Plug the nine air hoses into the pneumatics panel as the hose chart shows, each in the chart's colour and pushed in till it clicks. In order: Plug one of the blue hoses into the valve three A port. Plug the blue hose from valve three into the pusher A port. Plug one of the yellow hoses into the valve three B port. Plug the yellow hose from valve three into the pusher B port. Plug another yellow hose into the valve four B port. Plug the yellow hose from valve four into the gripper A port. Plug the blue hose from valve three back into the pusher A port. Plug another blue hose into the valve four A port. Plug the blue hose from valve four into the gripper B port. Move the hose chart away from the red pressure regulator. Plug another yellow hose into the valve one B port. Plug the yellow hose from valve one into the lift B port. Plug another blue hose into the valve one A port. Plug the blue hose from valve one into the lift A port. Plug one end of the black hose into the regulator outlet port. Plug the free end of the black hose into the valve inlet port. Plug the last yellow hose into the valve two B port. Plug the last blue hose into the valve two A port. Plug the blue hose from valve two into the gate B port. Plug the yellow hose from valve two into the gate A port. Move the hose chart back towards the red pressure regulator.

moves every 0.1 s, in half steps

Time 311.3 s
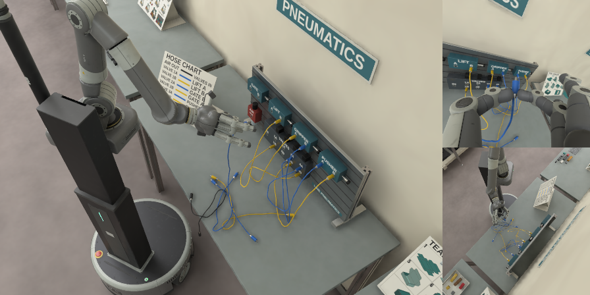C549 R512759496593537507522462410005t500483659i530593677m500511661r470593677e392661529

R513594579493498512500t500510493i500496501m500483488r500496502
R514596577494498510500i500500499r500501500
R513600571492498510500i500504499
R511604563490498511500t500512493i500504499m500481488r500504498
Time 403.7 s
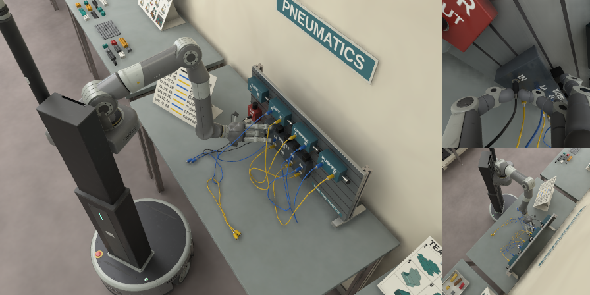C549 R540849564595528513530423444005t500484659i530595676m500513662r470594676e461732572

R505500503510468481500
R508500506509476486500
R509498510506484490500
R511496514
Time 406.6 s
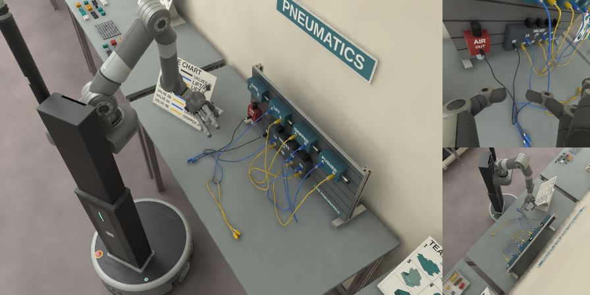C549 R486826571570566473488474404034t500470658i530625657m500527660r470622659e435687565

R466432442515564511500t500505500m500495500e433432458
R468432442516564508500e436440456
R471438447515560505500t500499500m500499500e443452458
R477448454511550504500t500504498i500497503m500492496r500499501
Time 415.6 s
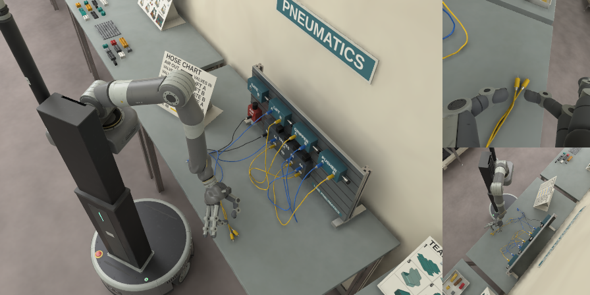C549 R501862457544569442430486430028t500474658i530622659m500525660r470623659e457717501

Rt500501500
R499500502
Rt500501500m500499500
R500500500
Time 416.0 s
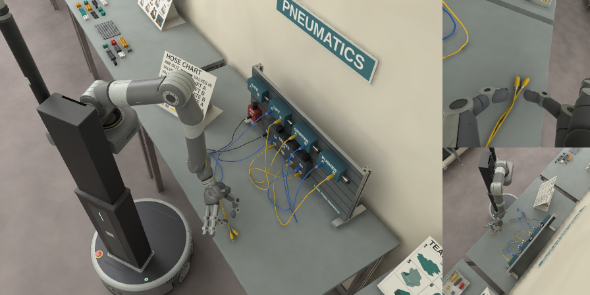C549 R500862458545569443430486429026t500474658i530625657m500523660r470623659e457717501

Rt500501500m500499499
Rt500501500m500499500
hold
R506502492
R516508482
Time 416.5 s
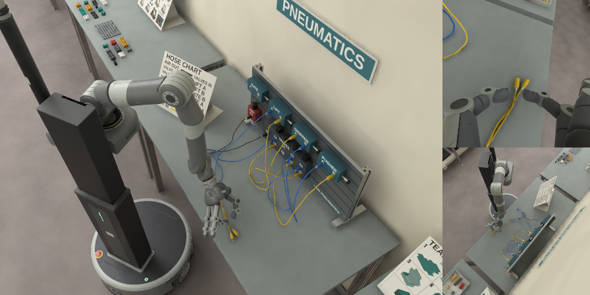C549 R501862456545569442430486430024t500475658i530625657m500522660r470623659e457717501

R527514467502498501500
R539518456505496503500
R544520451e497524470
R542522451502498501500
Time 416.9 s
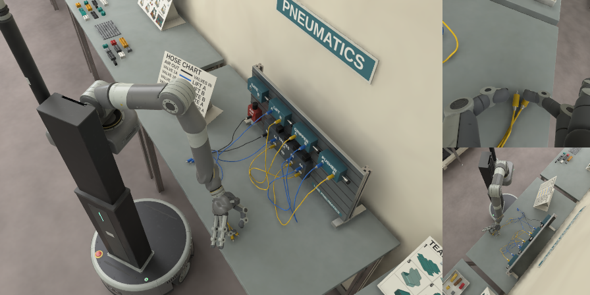C549 R510867447544571445432487428024t500475658i530625657m500522660r470623659e457721496

R530526464502498501500
R518530479502498501500
R501528496
R489518507
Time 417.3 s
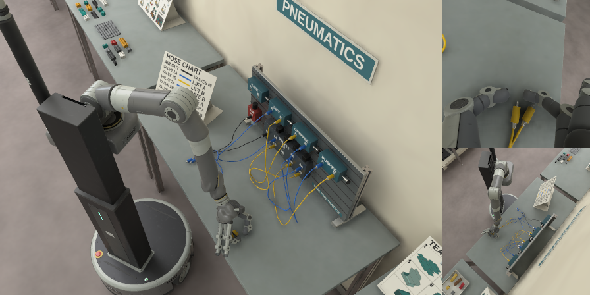C549 R513873443544572446433487427024t500475658i530625657m500522660r470623659e458728493

R483508514
R479504517
R479500517
R479500517
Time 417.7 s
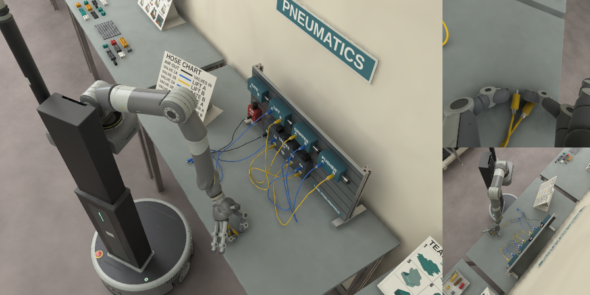C549 R508874447544572446433487427024t500475658i530625657m500522660r470623659e458728493

R483500514
R484500512
R490500509
hold
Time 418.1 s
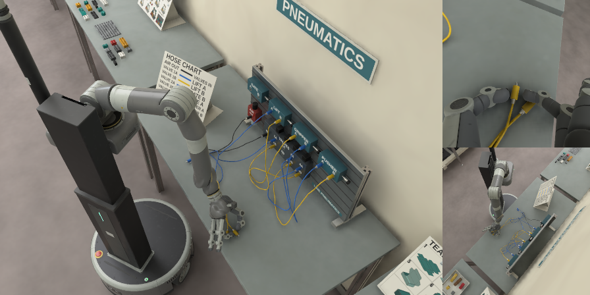C549 R506874449544571446433487427024t500475658i530625657m500522660r470623659e458727493

R499502502
hold
Rm500499499
hold
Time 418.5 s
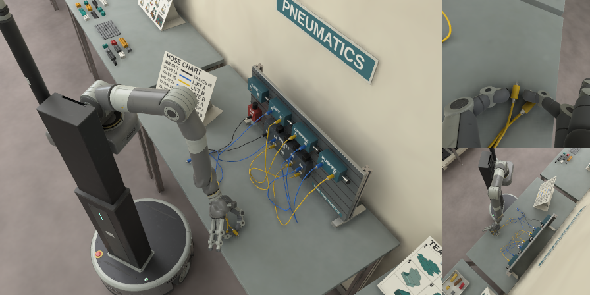C549 R506874449544572446433487427023t500475658i530625657m500522660r470623659e458727493

hold
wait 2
Rm500500501
R500502502500506498500
R500506502500510498500m500501501
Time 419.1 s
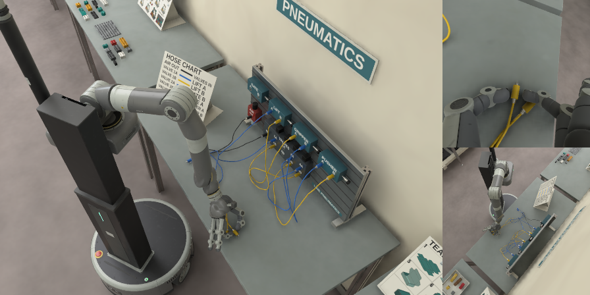C549 R506874449544571445431487429023t500476658i530625657m500522660r470623659e459727494

R500506502500508500500
R499508502
Rt500505500m500495500
Rm500495500
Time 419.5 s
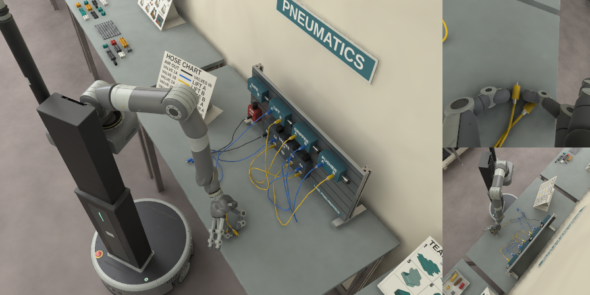C549 R506874449542571444429487431020t500477657i530625657m500521660r470623659e460728496

hold
Rt500503500m500495500
Rt500503501
Rm500496501
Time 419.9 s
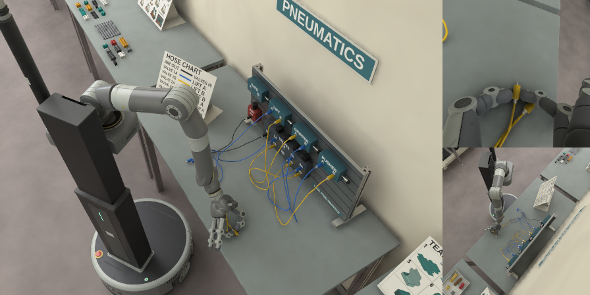C549 R506874449542571444429487431011t500482657i530625657m500516660r470623659e460728496

Rt500503500m500496500
Rt500503500m500495500
Rt500504500m500500499
Rt500506497i500498502m500488494r500499500
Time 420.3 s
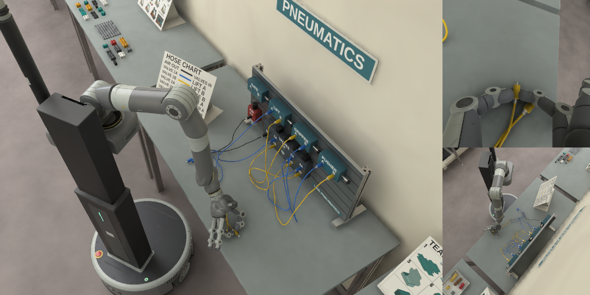C549 R506874449542571444429487431007t500484658i530625657m500515660r470623659e460728496

Rt500513491i500495505m500477484r500497503
Rt500518487i500492507m500468476r500493506
R498500499i500492507r500493506
R498490499t500519487i500492506m500467476r500492506
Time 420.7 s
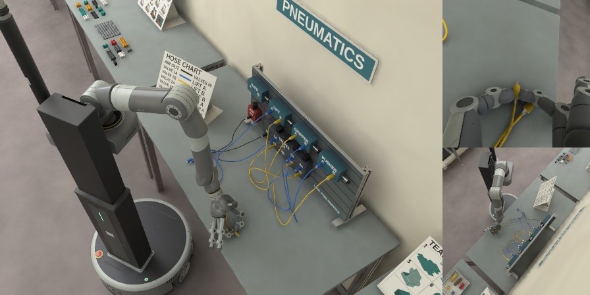C549 R506874449542571444429487431006t500485657i530617664m500514660r470615665e460728496

R496474493i500491506r500493505
R492456483t500517489i500492506m500470480r500494504
R480458470500510498500t500514491i500492505m500475483r500492505
R465476457500524500500t500511493i500492505m500480487r500492505
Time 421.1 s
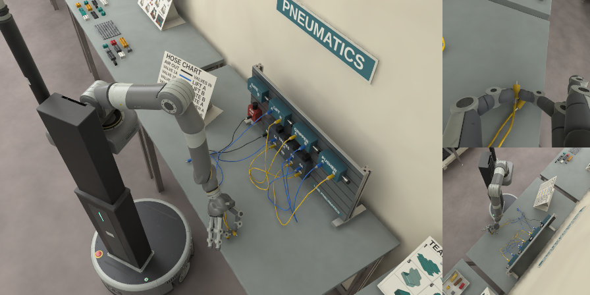C549 R502866444539571441425487435006t500484658i530607671m500514661r470607671e457721495

R461494448500532500500t500509494i500496503m500483489r500493504e500496500
R466504444500534500500t500511493i500503498m500480487e506512501
R483514444500528500500t500513492i500507495m500477484e511522502
R513522452500516500500t500515490m500474481r500498501e512534497
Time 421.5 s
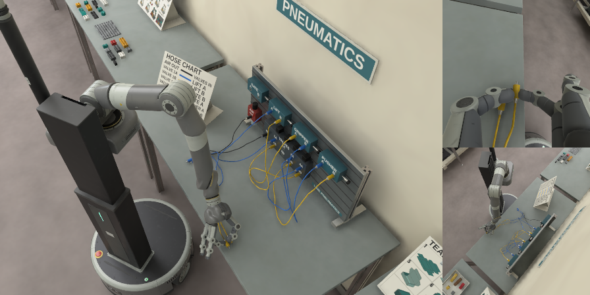C549 R497868432526571435413488453006t500484658i530602674m500514661r470601674e458722495

R528522461t500517488i500506496m500471478
R526518471t500519487m500468475
R517510484t500520486m500467474r500499500
R509504494
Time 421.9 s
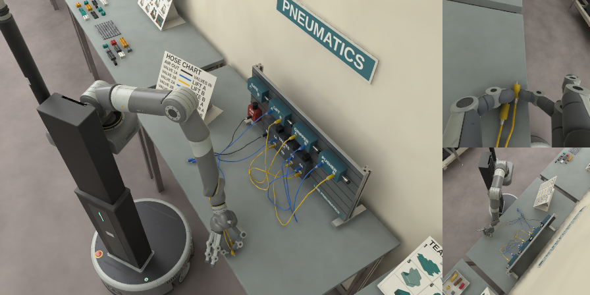C549 R502871426525571434412488454006t500484658i530603674m500514661r470599675e459729494

Rt500518487m500468475r500498501
Rt500515490i500503498m500473480r500495502
Rt500512492i500501500m500477484r500492503
Rt500509494i500501499m500482488r500494502
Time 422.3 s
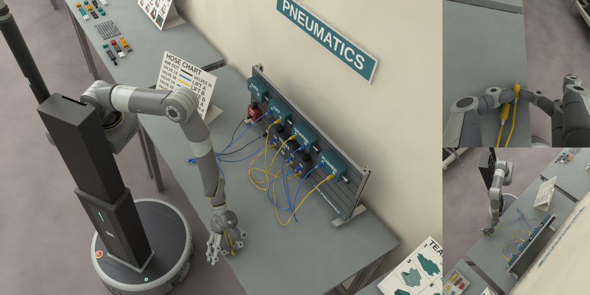C549 R502871426525571434412488454006t500484658i530603674m500514661r470594677e459729494

Ri500503498m500483489r500496501
R503500493r500499500
R508502482i500499500r500501500
R513508476i500499500r500502499
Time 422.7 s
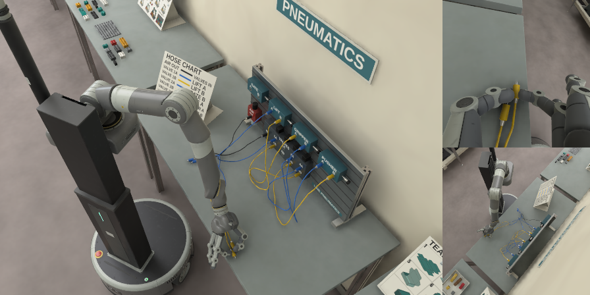C549 R503872424525571434412488454006t500484658i530603673m500514661r470592677e459730494

R516514480
R521514493i500497501r500501499
R528508512500498500500i500496502
R533502525
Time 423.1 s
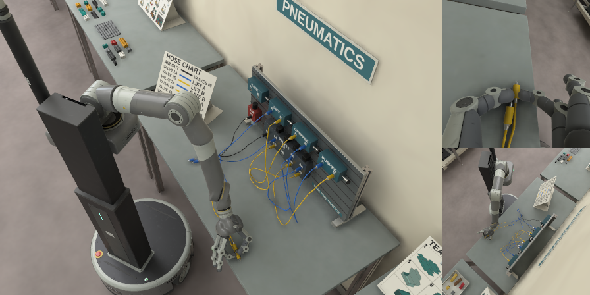C549 R508874424525571434413488453006t500484658i530600674m500514661r470593676e461734494

R536502530500498500500t500511493i500495502m500479486r500501500
R536502530500498500500t500513492m500476483
R534502531500496500500t500515491m500473481e511510520
R527502527t500517489i500498501m500471478e507508511
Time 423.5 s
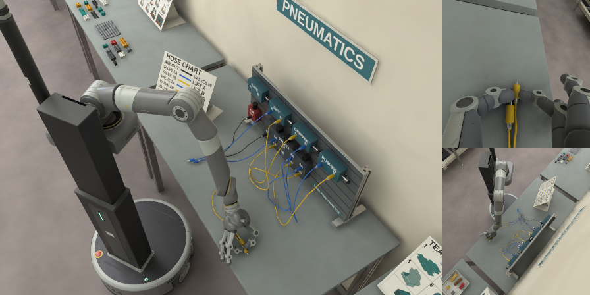C549 R516874430526571435414487451006t500484658i530596676m500514661r470597675e464735500

R514502517t500518488m500468475
R498502509500502500500t500519486m500467473
R479502499500504500500t500519487
R467502491
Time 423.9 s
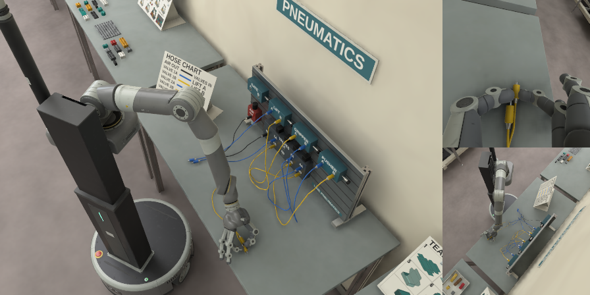C549 R514874431526571434413487452006t500484658i530595676m500514661r470596676e464735501

R464502486502504500500
R472502488
R486502493500502500500
hold
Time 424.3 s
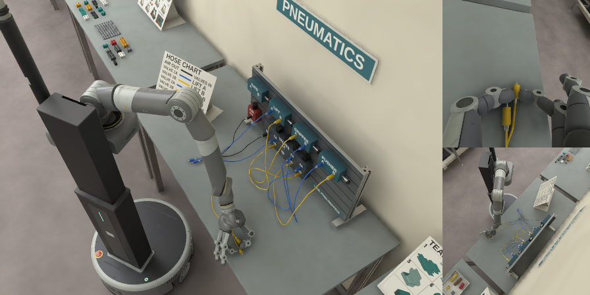C549 R510874429525571435413488453006t500484658i530595676m500514661r470595676e463733499

hold
Rt500515490m500473481
Rt500505497m500490495
Rt500499500m500501500
Rt500498500m500502500
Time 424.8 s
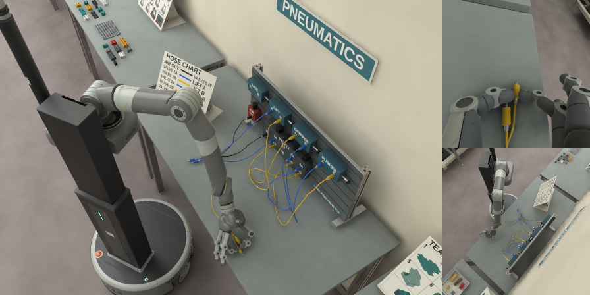C549 R510874429525571435412487453006t500484658i530595676m500513661r470595676e463733499

Rt500496500m500504500
Rt500495500m500505500
Rt500491501i500515492m500508500r500514493
Rt500490501i500517491m500506499r500520489
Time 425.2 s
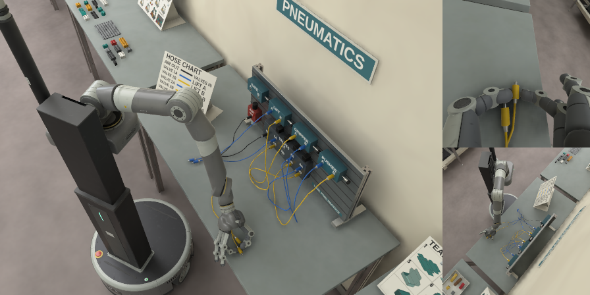C549 R509874429525571434412487453015t500480657i530597675m500519661r470597675e463734498

Rt500491501i500521487r500522486
Rt500493501i500516489r500516489
R500500500t500495501i500513490r500511491
R500488500t500496502i500508493r500507494
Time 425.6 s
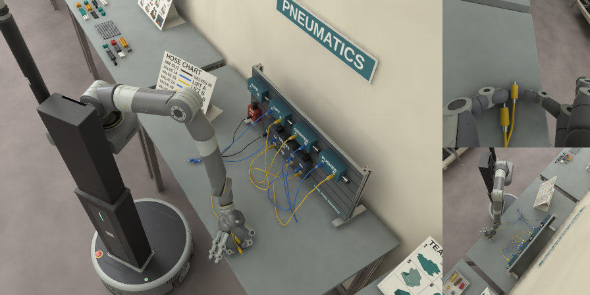C549 R509874429525571435412488453026t500473657i530620661m500523660r470621660e463733498

R497474505i500504496r500503497
R481466523500500498500t500502501i500503498m500499500r500505496
R462468548t500504500
R443480573501502496500t500505499e489456513
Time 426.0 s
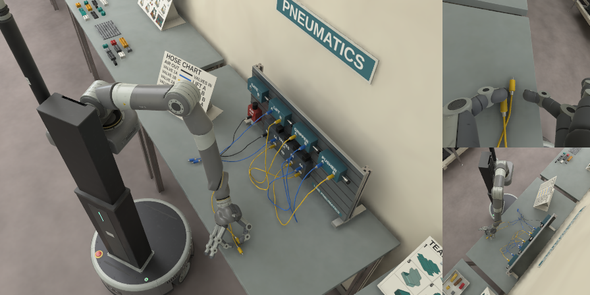C549 R505868434525571435412488453026t500472658i530624657m500522660r470623658e461725501

R431492588503502495500e490464511
R424498594503500495500e496474517
R426500594503500495500t500501500e499482523
R434508586501502496500e506496523
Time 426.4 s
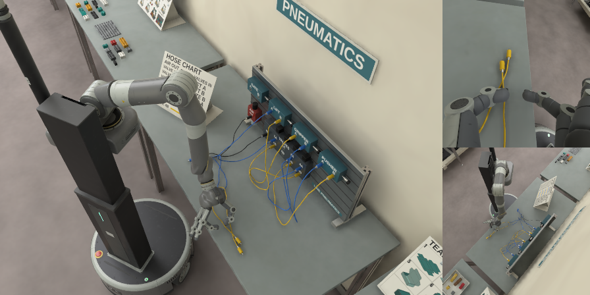C549 R489866455528572436412493453023t500475658i530625657m500522660r470625657e459719504

R446518575501502498500
R460530557
R476534539500500500500
R488530519
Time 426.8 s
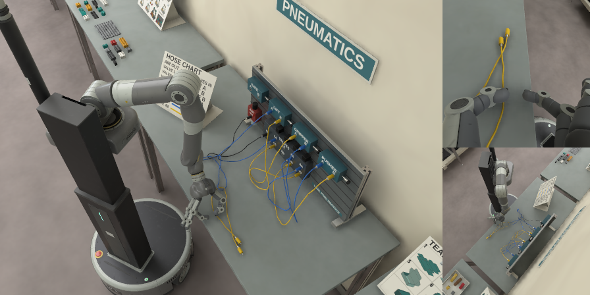C549 R480872468529572437411495454023t500476658i530625657m500522660r470625657e463723509

R495522505
R500512500
R497508503
R490506511
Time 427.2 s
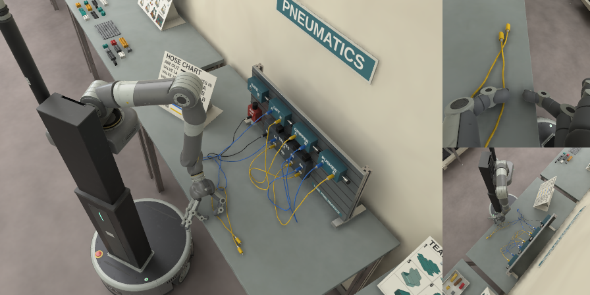C549 R480874468529571436411495454022t500476657i530625657m500522660r470625657e464726509

R481506523
R474506537e508510515
R469506544t500499502
R466508547
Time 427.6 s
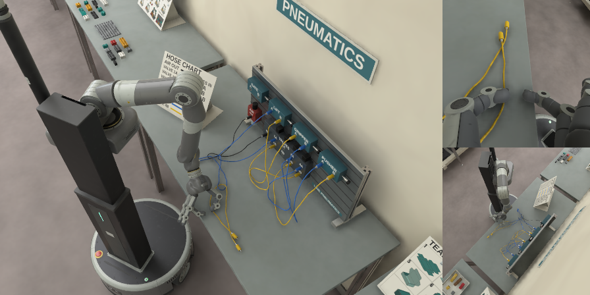C549 R476874475529572437411495454022t500476657i530625657m500522660r470625657e465726512

R466506547
R466506547t500498502
R469504544e507512529
R475486535e499490521
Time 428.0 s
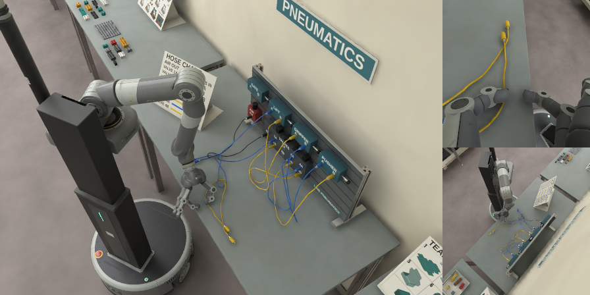C549 R469874484529572437411496454022t500476658i530625657m500522660r470625657e466728518

R488464517e489466515
R514454482499500502500t500499500e480450494
R538460452497502503500t500500499e477452475
R558476425497502503500t500501499e479468462
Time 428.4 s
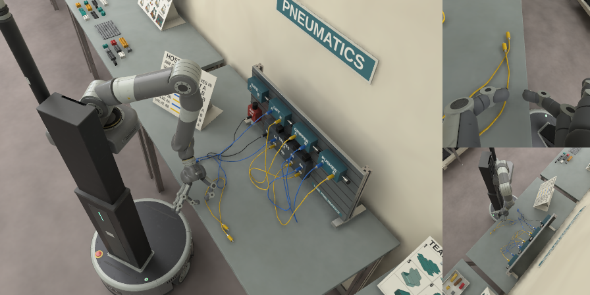C549 R472866481528571436411494454023t500475659i530625657m500522660r470625657e463718517

R571488409497502503500e484484457
R574494404497502503500e488496460
R574494404497502503500e491502463
R572494407497502503500e494508466
